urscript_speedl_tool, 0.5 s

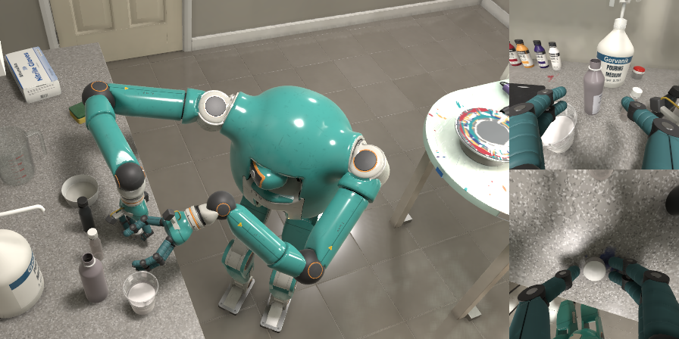R -211 1229 825, 0 100 0, -75 0 66, 41, tips 0 -29 145, 12 29 146, -12 29 146. L -184 1086 676, -87 32 -38, -40 -2 91, 79, tips 0 49 146, 12 -48 147, -12 -48 147. Camera 1246, 8 75 66, 100 -10 0

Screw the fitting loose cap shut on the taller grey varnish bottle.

speedl(in_tool([0.000, 0.000, 0.000, 0.00, 0.00, 0.00]), a=5) # right
rq_move(189) # right
set_thumb([0.000, 0.012, 0.000]) # right
set_index([0.000, -0.010, 0.000]) # right
set_middle([0.000, -0.010, 0.000]) # right
speedl(in_tool([0.000, 0.000, 0.000, 0.00, 0.00, 0.00]), a=5) # left
rq_move(93) # left
set_thumb([0.000, 0.000, 0.000]) # left
set_index([0.000, 0.000, 0.000]) # left
set_middle([0.000, 0.000, 0.000]) # left
